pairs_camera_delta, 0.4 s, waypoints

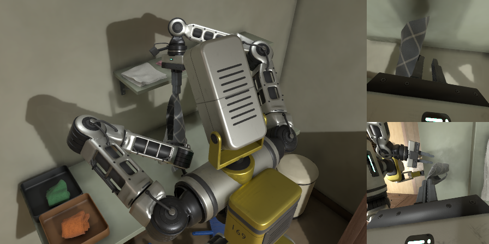R -24 -112 1043, -1 96 27, -67 -21 72, 2. L -56 109 1108, -25 1 97, -95 18 -25, 21. Base. Camera 917, 0 -80 -60

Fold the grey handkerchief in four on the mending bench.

R: position x=+0 y=+0 z=-1 rotation rx=+0.5 ry=+0.5 rz=+0.4 grip=+3 | L: position x=+0 y=-1 z=+3 rotation rx=+0.0 ry=+0.2 rz=+0.0
